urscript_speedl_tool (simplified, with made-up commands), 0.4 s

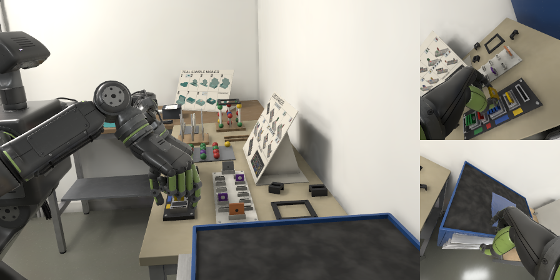R -84 317 653, 0 100 1, 94 0 -33, 36, tips 15 12 124, 15 81 125, 7 44 74, -10 40 66, -21 39 60. L -115 450 1099, 0 100 1, -100 0 -2, 13, tips 15 -27 124, 15 -66 125, 7 -43 63, -10 -41 57, -21 -41 51. Base. Camera 558, -2 29 96, 100 6 0

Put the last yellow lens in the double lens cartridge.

right: speedl(in_tool([0.000, 0.000, 0.000, 0.00, 0.00, 0.00]), a=5)
right: rq_move(160)
right: set_thumb([0.000, 0.000, 0.000])
right: set_index([0.000, 0.000, 0.000])
right: set_middle([0.000, 0.000, 0.000])
right: set_ring([0.000, 0.000, 0.000])
right: set_little([0.000, 0.000, 0.000])
left: speedl(in_tool([0.021, 0.028, 0.028, 0.00, 0.00, 0.00]), a=5)
left: rq_move(255)
left: set_thumb([0.000, 0.000, 0.000])
left: set_index([0.000, 0.000, 0.000])
left: set_middle([0.000, -0.002, -0.001])
left: set_ring([0.000, 0.000, 0.000])
left: set_little([0.000, 0.000, 0.000])
set_base([0.000, 0.000, 0.000])
